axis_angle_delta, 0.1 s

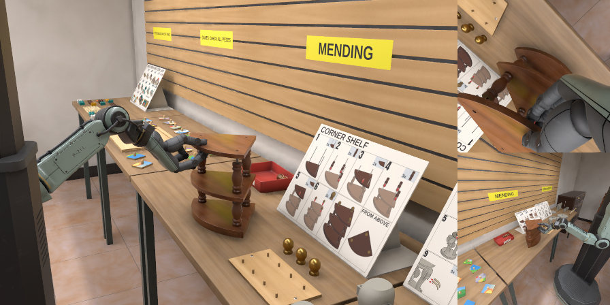R 326 -468 232, 34 -94 9, 3 -9 -100, 5, tips 20 42 148, 30 67 150, 9 67 149, -13 52 67. Base. Camera -854 -305 576, 94 -19 -29, -20 -98 0

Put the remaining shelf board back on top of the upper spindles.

position: 0.0 0.1 -0.3; rotation: -0.97 -0.23 0.11 0.2; gripper: 0.0; thumb: 0.7 5.0 -2.9; index: -0.5 -2.7 -1.4; middle: -0.3 -2.2 -1.4; ring: 0.0 -0.1 0.1
